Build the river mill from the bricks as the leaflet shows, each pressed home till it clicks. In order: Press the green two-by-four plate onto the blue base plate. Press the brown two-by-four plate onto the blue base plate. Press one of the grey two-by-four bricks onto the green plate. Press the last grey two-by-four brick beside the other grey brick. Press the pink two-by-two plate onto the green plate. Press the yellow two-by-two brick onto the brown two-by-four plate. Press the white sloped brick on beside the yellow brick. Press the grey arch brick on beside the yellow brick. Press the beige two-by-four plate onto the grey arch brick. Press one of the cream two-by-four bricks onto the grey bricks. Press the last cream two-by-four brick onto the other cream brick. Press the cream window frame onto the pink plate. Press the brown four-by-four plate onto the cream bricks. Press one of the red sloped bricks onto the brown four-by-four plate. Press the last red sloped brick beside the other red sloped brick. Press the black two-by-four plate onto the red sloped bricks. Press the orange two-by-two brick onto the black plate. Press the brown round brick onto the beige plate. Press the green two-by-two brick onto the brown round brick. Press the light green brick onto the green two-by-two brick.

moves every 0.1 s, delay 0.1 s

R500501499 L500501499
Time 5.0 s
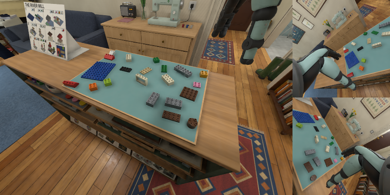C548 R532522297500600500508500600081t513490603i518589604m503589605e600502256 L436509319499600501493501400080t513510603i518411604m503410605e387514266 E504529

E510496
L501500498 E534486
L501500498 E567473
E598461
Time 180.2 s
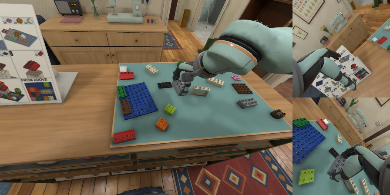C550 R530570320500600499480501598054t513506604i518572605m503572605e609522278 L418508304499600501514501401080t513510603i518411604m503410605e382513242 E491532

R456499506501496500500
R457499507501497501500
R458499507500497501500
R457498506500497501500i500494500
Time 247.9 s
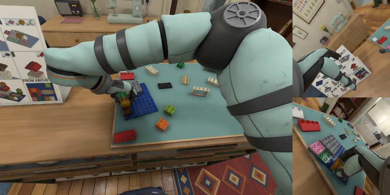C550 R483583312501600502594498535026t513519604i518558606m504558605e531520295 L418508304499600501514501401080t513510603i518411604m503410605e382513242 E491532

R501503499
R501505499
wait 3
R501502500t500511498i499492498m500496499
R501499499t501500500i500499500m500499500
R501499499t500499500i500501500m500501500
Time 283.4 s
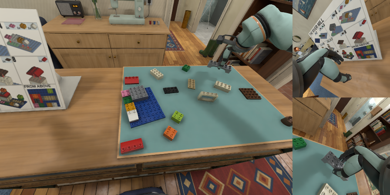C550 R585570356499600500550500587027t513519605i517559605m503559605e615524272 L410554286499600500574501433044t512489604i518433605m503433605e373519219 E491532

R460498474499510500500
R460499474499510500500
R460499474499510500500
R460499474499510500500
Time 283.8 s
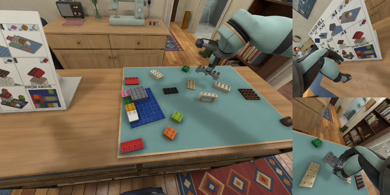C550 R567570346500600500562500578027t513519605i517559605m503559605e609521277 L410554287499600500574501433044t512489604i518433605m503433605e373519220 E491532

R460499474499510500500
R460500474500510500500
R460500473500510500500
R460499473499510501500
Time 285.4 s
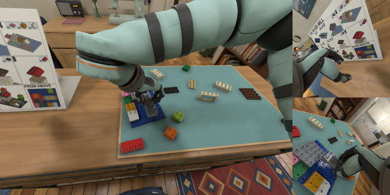C550 R503574304500600500594500533027t513519605i517559605m503559605e552512296 L410554286499600500574501433044t512489604i518433605m503433605e374519219 E491532

R500515499
R501508499500500500500
R501503499
hold
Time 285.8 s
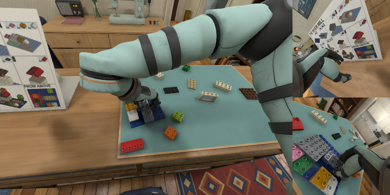C550 R502581304500600500595500533027t514519604i517559605m503559605e550517298 L410554286499600500574501433044t512489604i518433605m503433605e373519219 E491532

hold
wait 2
Rt500512497
R503499500
hold
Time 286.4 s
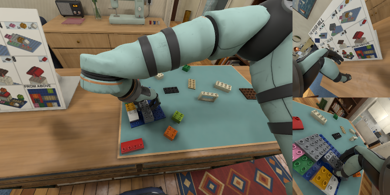C550 R502581304500600500595500533027t514519604i517559605m503559605e550518298 L410554286499600500574501433044t512489604i518433605m503433605e374519219 E491532

hold
hold
R501498500499499500500
R500498501498497500500
R500498501
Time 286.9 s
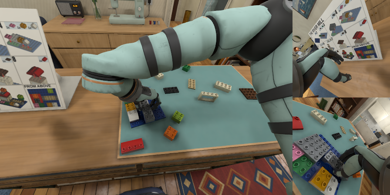C550 R502581304500600499594501533027t513519604i517559605m503559605e551518299 L410554286499600500574501433044t512489604i518433605m503433605e374519219 E491532

hold
R501499500500499500500
hold
hold
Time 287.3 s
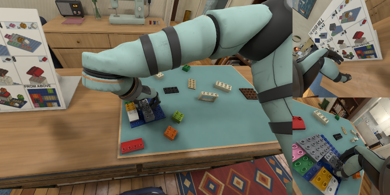C550 R502581305500600498593501536027t513519604i517559605m503559605e551517298 L410554286499600500574501433044t512489604i518433605m503433605e374519219 E491532

R501498499
hold
R500499499500501500500
R500500499500502499500
R500501499
R501501499
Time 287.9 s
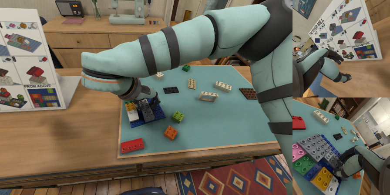C550 R502581305501600498594500535027t513519604i517559605m503559605e550517298 L410554286499600500574501433044t512489604i518433605m503433605e373519219 E491532

R501501499
hold
R502500499t499512497
hold
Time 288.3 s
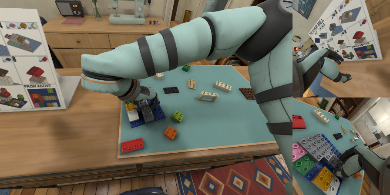C550 R502582305501600498594500534027t513519604i517559605m503559605e550518299 L410554286499600500574501433044t512489604i518433605m503433605e374519219 E491532

hold
R501500499t500514496i500492498m501495498
R501501499t501520494i500488497m501493497
R502502499t501521494i500487497
R502503499t501521494m500492498
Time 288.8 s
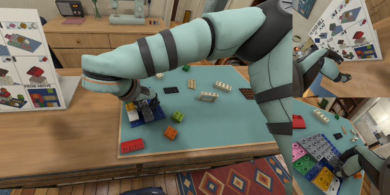C550 R502582305501600498594500534027t513520604i518559605m504559605e550518299 L410554286499600500574501433044t512489604i518433605m503433605e374519219 E491532

Rm500493498
R502503500
hold
R502503500
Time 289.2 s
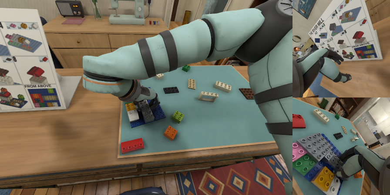C550 R502583305501600498594500534026t513520604i518558605m504558605e550518299 L410554286499600500574501433044t512489604i518433605m503433605e374519220 E491532

hold
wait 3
R502503500
hold
R502504499
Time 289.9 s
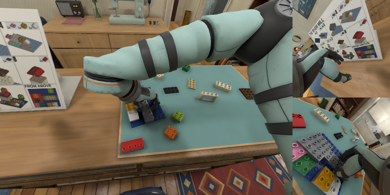C550 R502583305501600498594500534026t513519604i518558605m504558605e550519299 L410554287499600500574501433044t512489604i518433605m503433605e374519220 E491532

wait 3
R502503500
R502504500
hold
R502505500t502522494
hold
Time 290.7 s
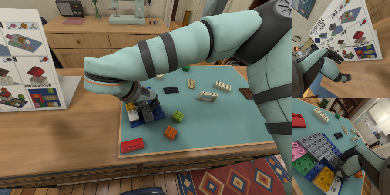C550 R502584305501600498594500534026t513519604i518558605m504558604e550519300 L410554287499600500574501433044t512489604i518433605m503433605e374519220 E491532

hold
R502501500t502517495i499491497m500496499
R501499500t501506499i500497499m500499500
R501498500t500499500i500501500m500501500
Rt500499500i500501500m500501500
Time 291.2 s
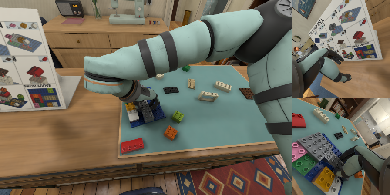C550 R502583305501600498594500534027t513519604i517558605m504558605e550519299 L410554287499600500574501433044t512489604i518433605m503433605e374519220 E491532

R501498499t500499500i500502500m500502500
Rt500498500i500503500m500503500
R501494499
R501490499t500498500m500501500
R501487499
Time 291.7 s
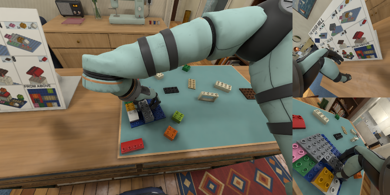C550 R502582305501600498594500534034t512516604i518562605m504562605e550518298 L410554286499600500574501433044t512489604i518433605m503433605e374519219 E491532

R501486499i500501500m500501500
R501488499
R502491499
R502494499t500501500
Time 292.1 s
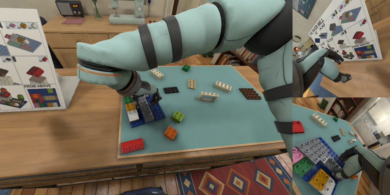C550 R502577305501600498594500534035t512515604i518562605m504562605e550514297 L410554286499600500574501433044t512489604i518433605m503433605e374519219 E491532

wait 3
Rt500499500i500502501
Rt500494501i499508502m500493497
Rt500484501i497517501m500481484
Rt501478500i496521499m501475468
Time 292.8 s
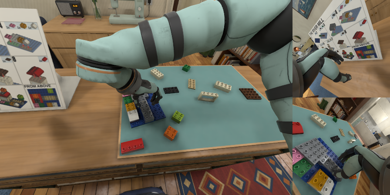C550 R502576305501600498594500534036t512515604i518564606m504563605e550513296 L410554286499600500574501433044t512489604i518433605m503433605e374519219 E491532

Rt500479498i496518497m501481462
Rm501492474
Rt500494498m501498489
Rm500500496
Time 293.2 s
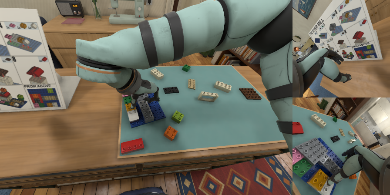C550 R502576305501600498594500534057t512492604i513587605m505537566e550513296 L410554286499600500574501433044t512489604i518433605m503433605e374519219 E491532

hold
hold
R504495501500501500500t500508501i500495501
R507492504500502500500t500512497i500490495e506501501
